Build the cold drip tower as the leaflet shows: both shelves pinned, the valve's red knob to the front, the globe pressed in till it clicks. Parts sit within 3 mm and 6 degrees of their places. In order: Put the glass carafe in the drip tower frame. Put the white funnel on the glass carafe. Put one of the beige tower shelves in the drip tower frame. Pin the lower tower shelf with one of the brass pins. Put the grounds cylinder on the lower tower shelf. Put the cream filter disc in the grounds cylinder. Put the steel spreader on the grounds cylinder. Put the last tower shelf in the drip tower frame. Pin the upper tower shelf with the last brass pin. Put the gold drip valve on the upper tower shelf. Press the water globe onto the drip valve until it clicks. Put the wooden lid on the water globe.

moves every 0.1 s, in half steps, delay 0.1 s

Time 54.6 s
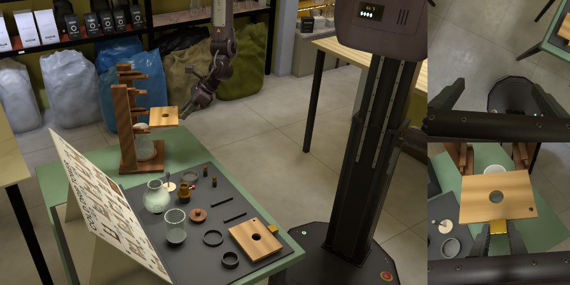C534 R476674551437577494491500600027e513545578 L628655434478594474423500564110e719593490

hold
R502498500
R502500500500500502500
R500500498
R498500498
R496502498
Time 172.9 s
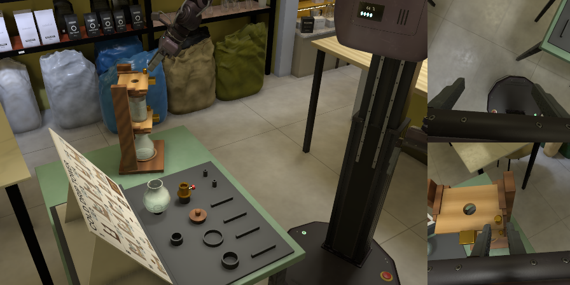C534 R450633562436577494491500600024e541531601 L628655434478594474423500564110e719593490

R516492500
R510494502
hold
hold
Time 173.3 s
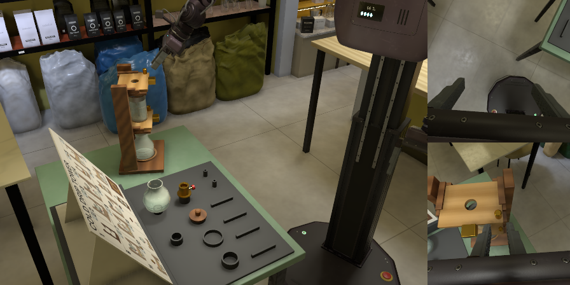C534 R453632563436577494491500600024e544529602 L628655434478594474423500564110e719593490

hold
R510498492500498500500
R520500484500496500526
R532502474500494498500
R544506464500492496500
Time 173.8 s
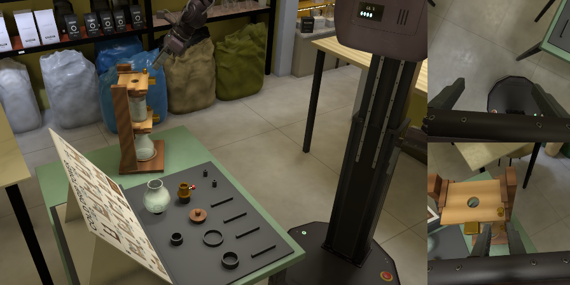C534 R454632561436577493489500599024e544529602 L628655434478594474423500564110e719593490

R554510450500490496500
R562516440502488496500
R562526434502486496500
R556536432500486496500
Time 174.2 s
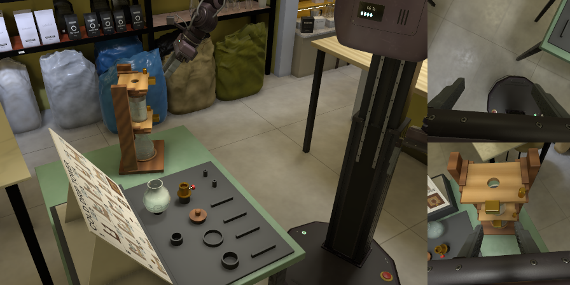C534 R465634551439579489482500598050e544528602 L628655434478594474423500564110e719593490

R544546430500486496500
R536554430502488494500
R528558430502490494500
R524560428502490496500
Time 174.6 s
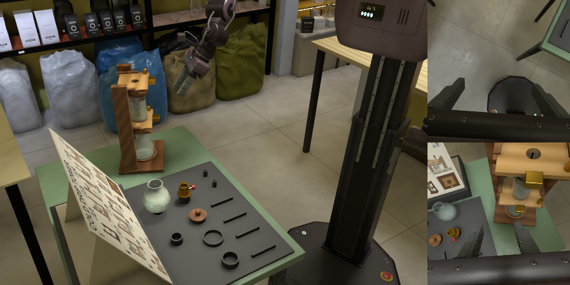C534 R475645536444581484472500596050e535534598 L628655434478594474423500564110e719593490

R524562426502488496500
R524562426500488496500
R524560428500490496500
R526558428502490496500
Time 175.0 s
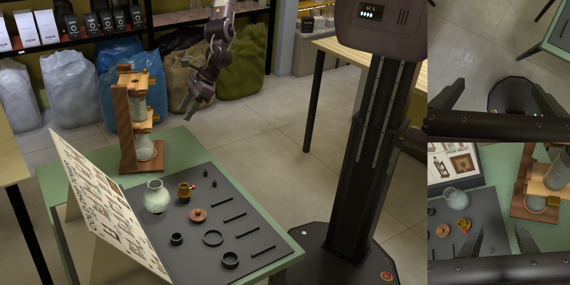C534 R480659520448583480464500593050e522546589 L628655434478594474423500564110e719593490

R526560428502490496500
R524564428502490496500
R520564434502490496500
R516562440502490496500e476550436
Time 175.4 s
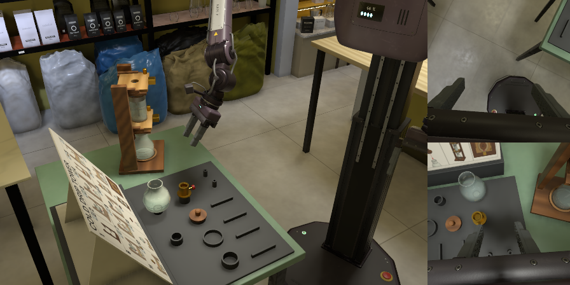C534 R485673504452585478457500590050e512559576 L628655434478594474423500564110e719593490

R512558448502492496500
R506552454500494498500
R500548466500494498500
R490540476
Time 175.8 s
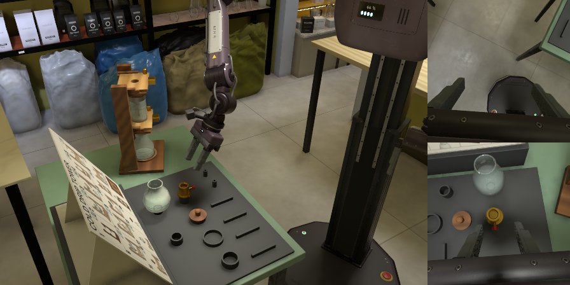C534 R487686492456586476452500588050e509570563 L628655434478594474423500564110e719593490

R488532486
R490526494
R494516496
R496508498
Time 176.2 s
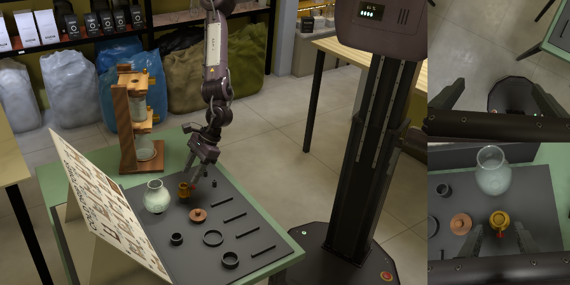C534 R484694488457587475450500587050e509575557 L628655434478594474423500564110e719593490

R498502500
hold
hold
R502500500
R500502498
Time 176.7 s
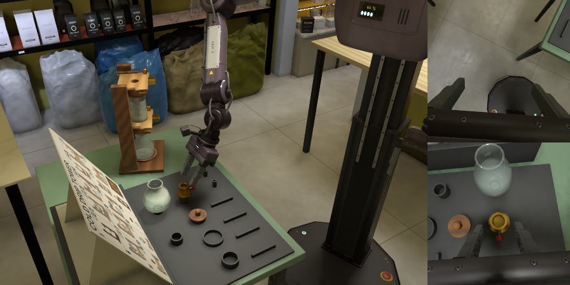C534 R484696488457587475450500587050e509576556 L628655434478594474423500564110e719593490

R498508498
R496512496
R496514494
R494516494e498510480
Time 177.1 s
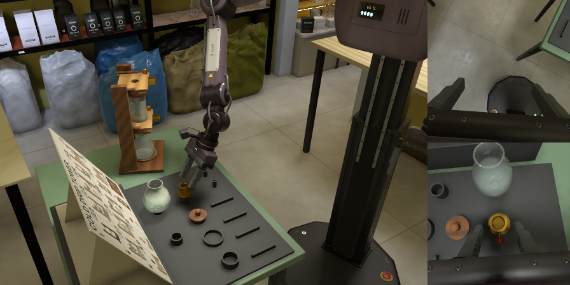C534 R483698487457587475450500587050e509578555 L628655434478594474423500564110e719593490

R492520496
R490522496
R494520498
R496514496
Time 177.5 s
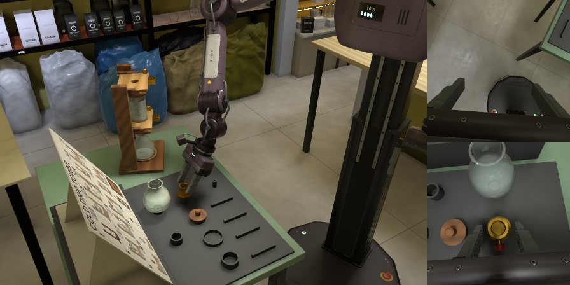C534 R480704486457587475450500587050e509581550 L628655434478594474423500564110e719593490

R498510496
R500506498
R502502500
hold
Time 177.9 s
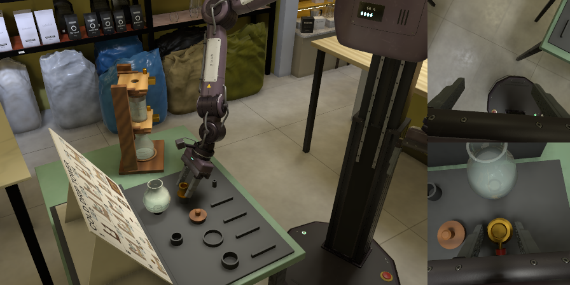C534 R480705485457587475450500587050e510583549 L628655434478594474423500564110e719593490

hold
R502498500500500500460
R502498500500500500460
R502498500500500500460
hold
R502498502500500500462
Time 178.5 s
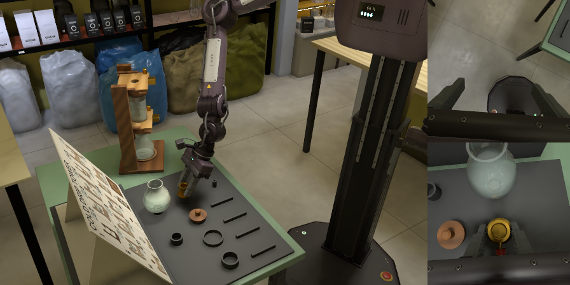C534 R480706485457587475450500587032e510583549 L628655434478594474423500564110e719593490

hold
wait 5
R502494500
R502488500
R500478498
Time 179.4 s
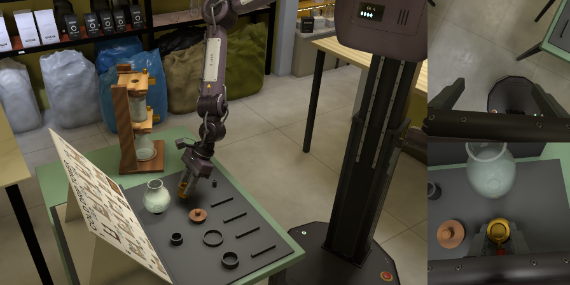C534 R480705485457587475450500587032e510583549 L628655434478594474423500564110e719593490

R502472500
R502462498
R500456500
R500448506500502502500
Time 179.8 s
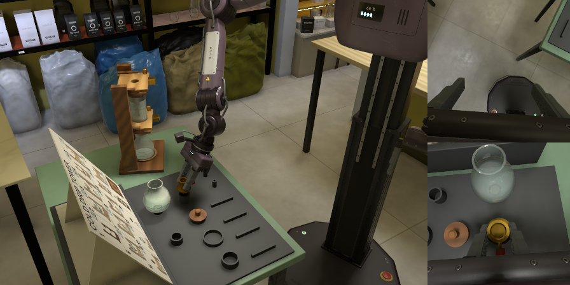C534 R479697485457587475450500587032e509578553 L628655434478594474423500564110e719593490

R500438512
R498428518500504500500e494454536
R500422524500506500500
R500414528500506500500
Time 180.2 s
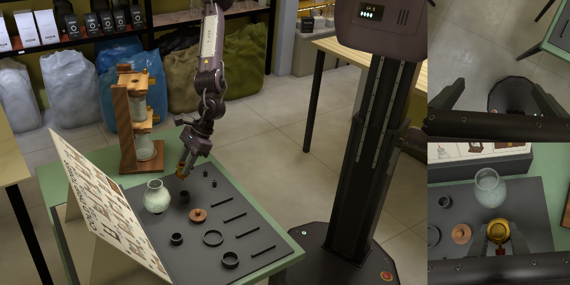C534 R479685488456587476452500588032e508571559 L628655434478594474423500564110e719593490

R500408532500506500500
R498408534500508500500
R496410536500508500500
R492414538500508502500
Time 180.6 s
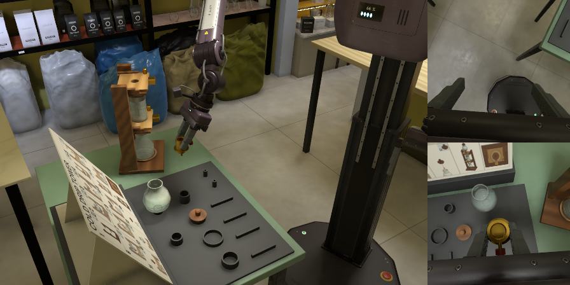C534 R478665495455587478457500590032e510560572 L628655434478594474423500564110e719593490

R488418542500510500500
R480422546500510500500
R474424552500510500500
R464428556500512500500
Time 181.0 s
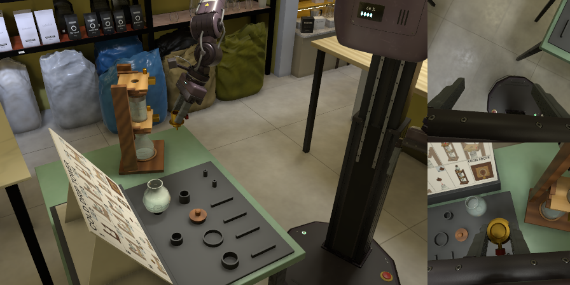C534 R474648505453586481463500593032e516551583 L628655434478594474423500564110e719593490

R458432560500512500500
R456432560502512500500
R456432556502512500500e530490528
R458434558500514500500
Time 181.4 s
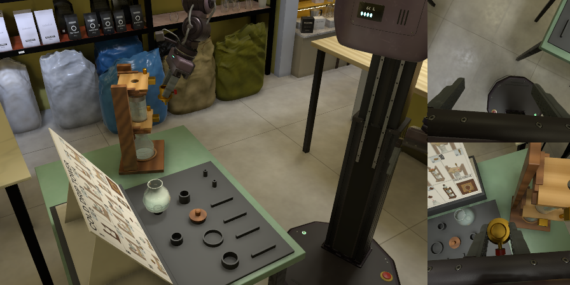C534 R465633518452587486472500596032e524544591 L628655434478594474423500564110e719593490

R460440560500512500500
R462454560500512500500
R462466554500510502500
R458478550500510502500
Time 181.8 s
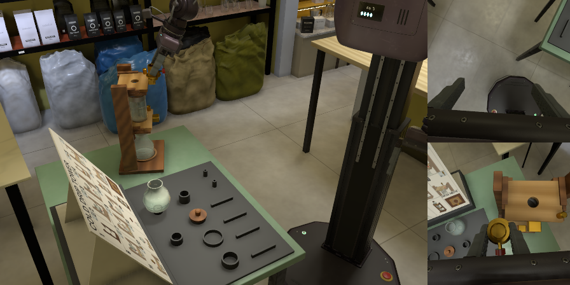C534 R455622531451587490481500598032e530542596 L628655434478594474423500564110e719593490

R454488546500510500500
R454496542500508500500
R456502538500506500500
R464508534500506500500
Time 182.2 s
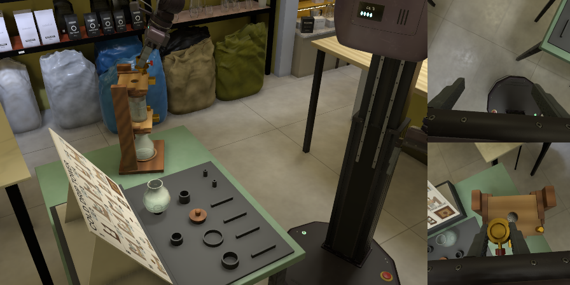C534 R445620541451587493487500599032e530542597 L628655434478594474423500564110e719593490

R472510528
R482510520500502502500
R492510510500502502500
R500508504500502500500
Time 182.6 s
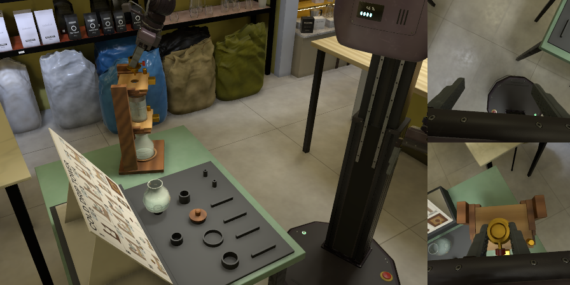C534 R438623546451587495490500599032e529542595 L628655434478594474423500564110e719593490

R502504502
hold
hold
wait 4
R504496500
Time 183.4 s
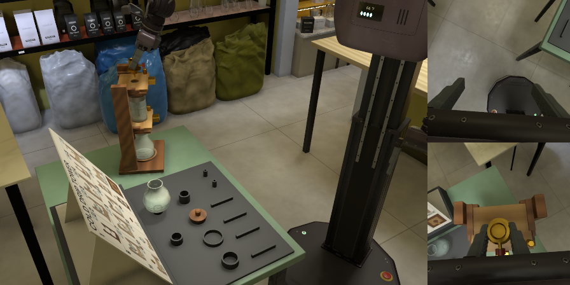C534 R438625546451587495491500600032e528542595 L628655434478594474423500564110e719593490

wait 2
R502498502
R500500504
R502506502
R502510502502500502500
R500512502
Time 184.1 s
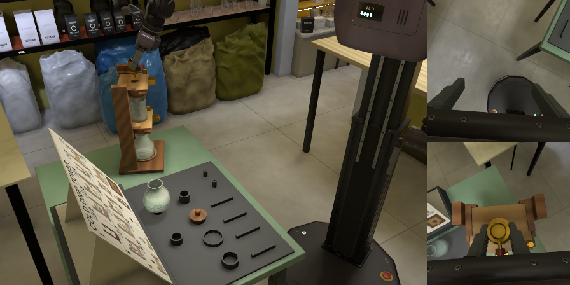C534 R438626547451587495491500600032e528542595 L628655434478594474423500564110e719593490

R500514502
R502514502
R502514502500500502500
R502510502
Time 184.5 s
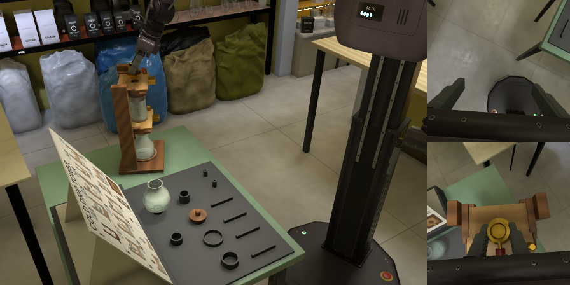C534 R437630547450587496491500600032e527543594 L628655434478594474423500564110e719593490

R504506500
R504502500
R504500500
hold
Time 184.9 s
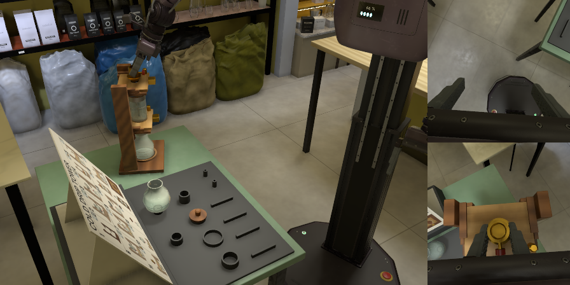C534 R437632547450586496491499600032e527543594 L628655434478594474423500564110e719593490

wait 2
R502498498
R502500496
hold
R504502500
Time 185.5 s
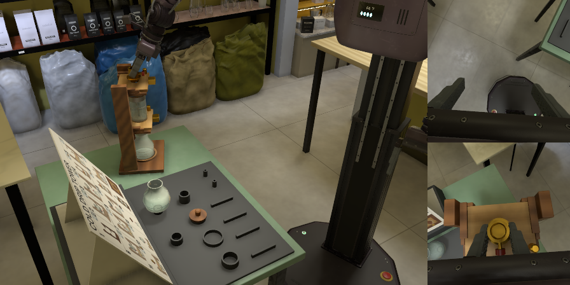C534 R437632547450586496491499600032e526543593 L628655434478594474423500564110e719593490

hold
R504496500
R502494500
hold
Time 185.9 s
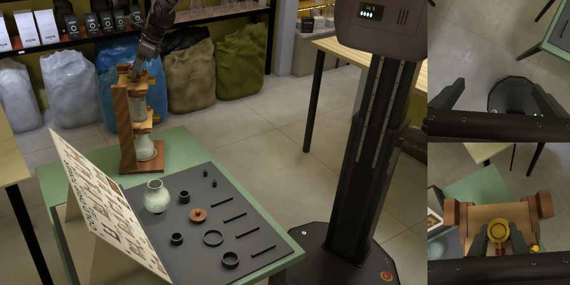C534 R437632547450586496491499600032e526543593 L628655434478594474423500564110e719593490

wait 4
R504496502
R506496502
hold
R504498500
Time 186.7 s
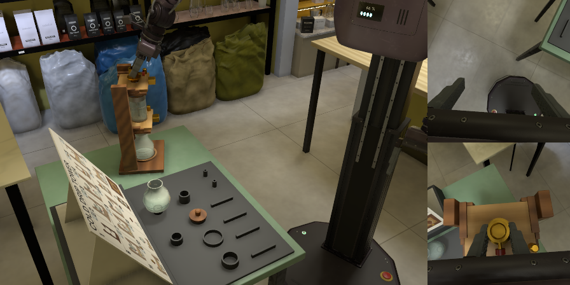C534 R437632547450586496491499600032e526543594 L628655434478594474423500564110e719593490

R502500498
R502504498
R502504500
R502502500
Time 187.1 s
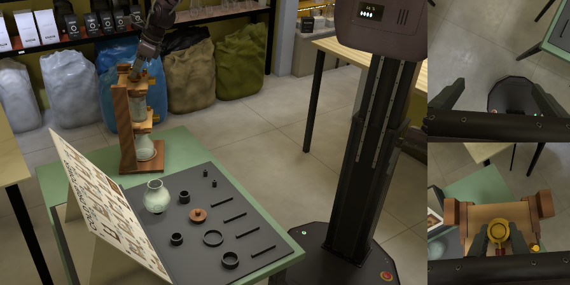C534 R437633547450586496491499600032e526543593 L628655434478594474423500564110e719593490

R504502500
hold
R506502502
R506504500
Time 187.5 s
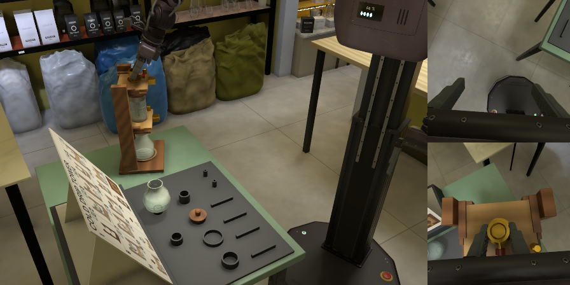C534 R437634547450586496491499600032e526543593 L628655434478594474423500564110e719593490

R504502500
R502500500
R502502500
R504502500
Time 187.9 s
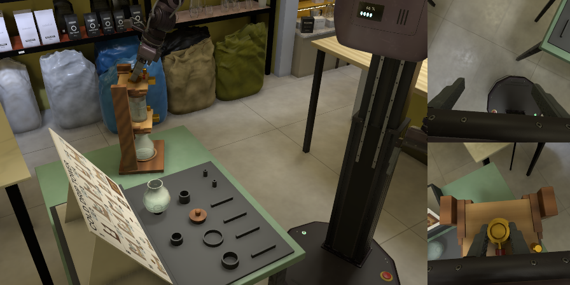C534 R437635547450586496491499600032e525543593 L628655434478594474423500564110e719593490

R504496500
hold
hold
hold
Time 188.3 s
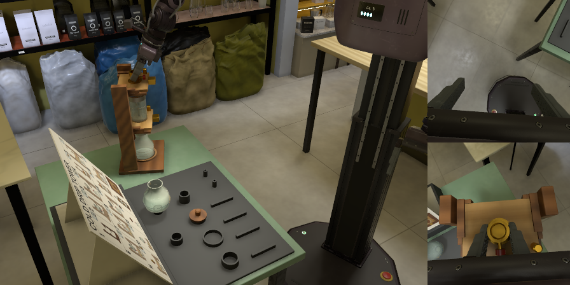C534 R438635547450586496491499600032e526543593 L628655434478594474423500564110e719593490

hold
hold
R504498500500500500515
hold
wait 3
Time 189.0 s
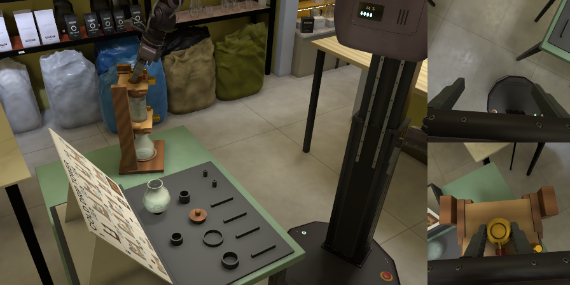C534 R438635547450586496491499600045e526543593 L628655434478594474423500564110e719593490

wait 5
R502496500
R504494500
R506490500
R510482502
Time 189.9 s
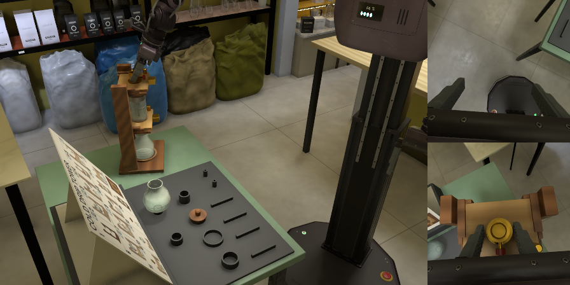C534 R438635547450587496490499600047e526543593 L628655434478594474423500564110e719593490

R514476504
R518472502
R520468500
R520472502
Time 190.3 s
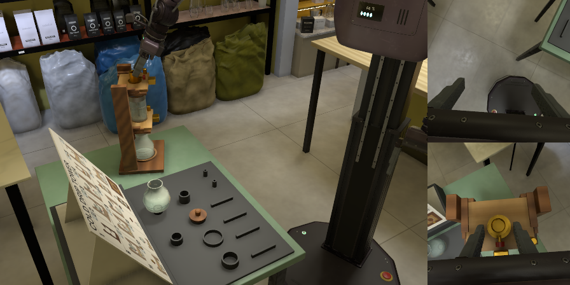C534 R440630547450586496491499600047e528542595 L628655434478594474423500564110e719593490

R516478502
R512484502
R508488500
hold
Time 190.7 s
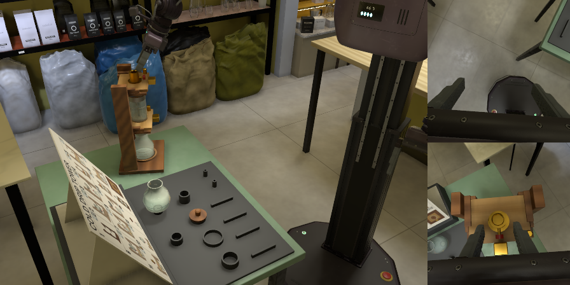C534 R443626547450586496491499600047e531540597 L628655434478594474423500564110e719593490

hold
hold
R508498492500498500500
R516498484
R526496470500498500500
